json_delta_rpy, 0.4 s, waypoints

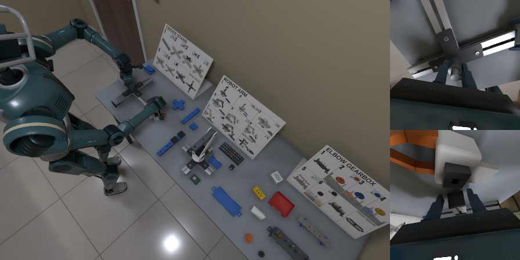R 485 72 22, -23 53 -82, -91 -42 -1, 56. L 416 225 85, -1 1 -100, -16 -99 0, 29. Base. Camera 438 -701 1158, 20 41 -89, 93 -35 5

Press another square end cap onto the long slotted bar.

{"right": {"position": {"x": 5.9, "y": -14.1, "z": 38.0}, "rotation": {"roll": 0.0, "pitch": -1.0, "yaw": 1.0}}, "left": {"position": {"x": -1.0, "y": 0.6, "z": 6.0}, "rotation": {"roll": 0.0, "pitch": 0.0, "yaw": -0.5}, "grip": 0.14}, "base": {"forward": 0.1, "left": -0.1, "turn_left": 0.0}}
